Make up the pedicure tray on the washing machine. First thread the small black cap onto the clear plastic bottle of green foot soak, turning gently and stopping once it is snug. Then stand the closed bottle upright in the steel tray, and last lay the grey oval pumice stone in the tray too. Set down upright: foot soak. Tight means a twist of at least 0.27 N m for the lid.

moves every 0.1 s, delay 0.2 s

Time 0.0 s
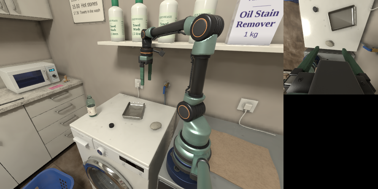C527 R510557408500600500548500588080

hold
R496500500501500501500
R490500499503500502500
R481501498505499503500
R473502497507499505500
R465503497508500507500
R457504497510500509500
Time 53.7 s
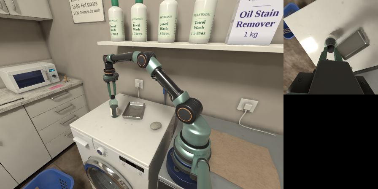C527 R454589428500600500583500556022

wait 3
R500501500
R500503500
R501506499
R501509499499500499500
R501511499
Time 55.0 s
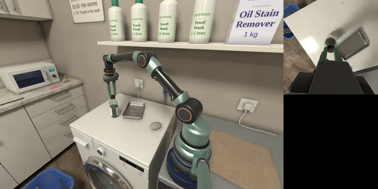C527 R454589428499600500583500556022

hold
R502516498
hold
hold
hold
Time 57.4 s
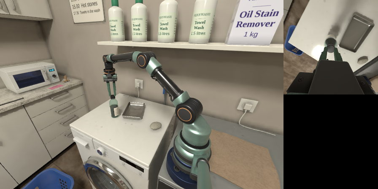C527 R454589428500600500600500508022

R503520497498504498500
R503520497498504498500
R503520497498503498500
hold
R503520497498502498500
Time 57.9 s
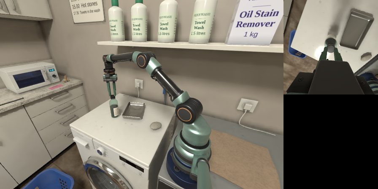C527 R454589428500600500600500500022

hold
hold
R502515498499501499500
R501511499
R501505499500501500500
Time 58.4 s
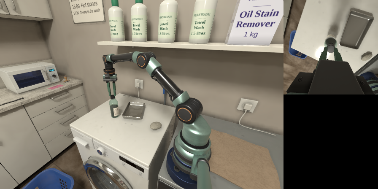C527 R454589428500600500600500498022

R500501500500501500522
R500500500
hold
hold
hold
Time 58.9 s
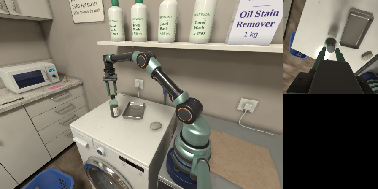C527 R454589428500600500600500497043

hold
R500501500
R500504500
R500507500
R500508500
R500507500
R500505500
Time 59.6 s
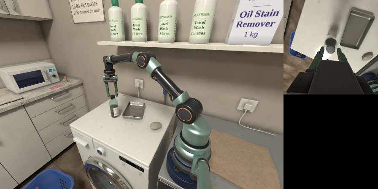C527 R454591428500600500600500497044

R500503500
hold
hold
R500500500500500500493
hold
hold
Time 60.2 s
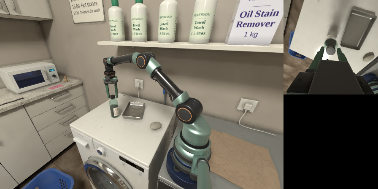C527 R454593428500600500600500497044

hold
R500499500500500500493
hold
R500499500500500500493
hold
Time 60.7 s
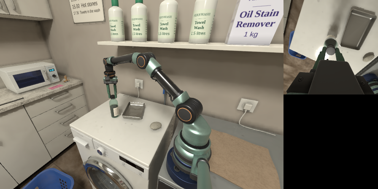C527 R454593428500600500600500497031

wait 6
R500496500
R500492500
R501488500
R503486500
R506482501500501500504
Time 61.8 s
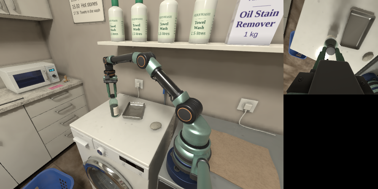C527 R454591428500600500600500497031

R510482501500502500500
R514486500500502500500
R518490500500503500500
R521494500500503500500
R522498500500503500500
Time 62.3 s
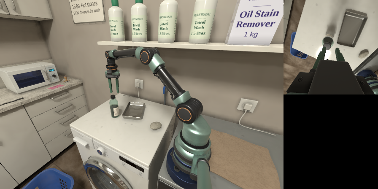C527 R459582428499600500600501495032

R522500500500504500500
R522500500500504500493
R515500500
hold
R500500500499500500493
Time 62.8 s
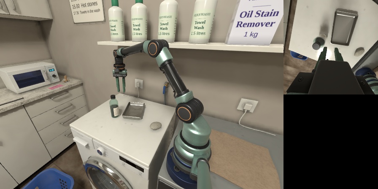C527 R471581428499600501599501488026

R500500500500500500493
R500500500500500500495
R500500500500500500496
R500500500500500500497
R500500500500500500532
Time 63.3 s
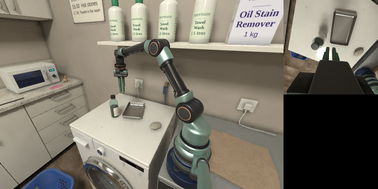C527 R471581428499600500599501488005

R498500500
R494500500500499500540
R490501500500498500528
R486502500500498500537
R482503500500497500500
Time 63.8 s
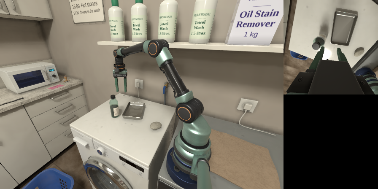C527 R469581428499600501599501489057

R478505499499496499500
R478509500499496499500
R480514500500497500500
R484518500501498501500
R488521500
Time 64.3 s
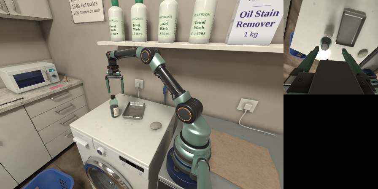C527 R459585428500600499600499495080

R492523500500499500500
R496525500
R498525500
R499525500
R500523500
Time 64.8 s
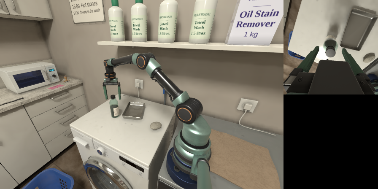C527 R455595428500600500600500497080

R500519500
R500514500
R500511501
R500507501
hold
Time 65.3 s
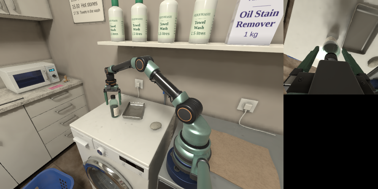C527 R454607428500600500600500497080

R500500500
R500500500500500500491
hold
R500500500500500500491
R500500500500500500491
